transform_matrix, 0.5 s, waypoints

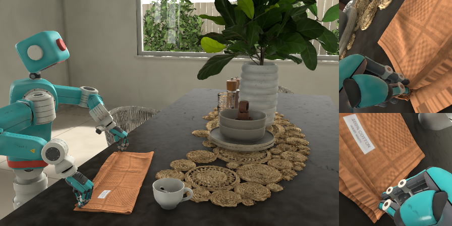R 122 -408 20, -12 7 -99, 85 -50 -14, 0, tips 12 23 81, 15 32 83, 2 29 83, -8 28 80, -18 30 72. L 335 -76 21, 1 0 -100, -86 50 -1, 0, tips 9 -28 83, 15 -33 83, 2 -35 83, -8 -28 80, -18 -30 72. Camera -2 -1212 480, 42 87 -26, 90 -43 0
right matrix: 0.505 0.854 -0.122 0.122 0.863 -0.500 0.073 -0.408 0.001 -0.142 -0.990 0.020; gripper: 0.000; thumb: 0.012 0.023 0.081; index: 0.015 0.032 0.083; middle: 0.002 0.029 0.083; ring: -0.008 0.028 0.080; little: -0.018 0.030 0.072
left matrix: -0.504 -0.864 0.005 0.335 -0.864 0.504 -0.003 -0.076 0.000 -0.006 -1.000 0.021; gripper: 0.000; thumb: 0.009 -0.028 0.083; index: 0.015 -0.033 0.083; middle: 0.002 -0.035 0.083; ring: -0.008 -0.028 0.080; little: -0.018 -0.030 0.072

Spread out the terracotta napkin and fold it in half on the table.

right matrix: 0.506 0.854 -0.123 0.122 0.863 -0.501 0.072 -0.408 0.000 -0.143 -0.990 0.020; gripper: 0.032; thumb: 0.010 0.009 0.083; index: 0.014 0.053 0.082; middle: 0.002 0.052 0.083; ring: -0.009 0.050 0.081; little: -0.019 0.052 0.072
left matrix: -0.504 -0.864 0.005 0.335 -0.864 0.504 -0.002 -0.075 -0.001 -0.005 -1.000 0.020; gripper: 0.034; thumb: 0.010 -0.007 0.080; index: 0.014 -0.054 0.081; middle: 0.003 -0.052 0.082; ring: -0.009 -0.047 0.081; little: -0.018 -0.051 0.072
